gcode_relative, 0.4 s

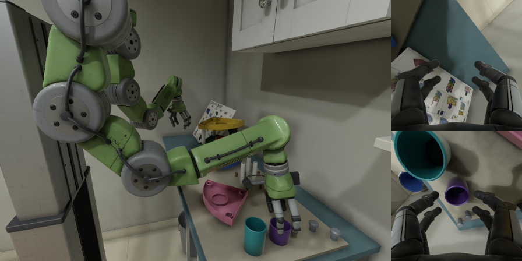R 494 -221 85, 19 -8 -98, 34 94 -1, 66, tips 19 -41 147, 18 41 146, -18 41 147, -18 -41 147. L 357 527 168, 16 14 -98, -66 75 0, 66, tips 18 41 147, 18 -41 147, -18 -41 147, -18 41 147. Base. Camera 147 -586 478, 25 92 -29, 96 -26 0

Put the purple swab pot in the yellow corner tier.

T1 G91 G1 X-0.3 Y-1.9 Z-29.5 A0.0 B0.0 C0.0 S66.9
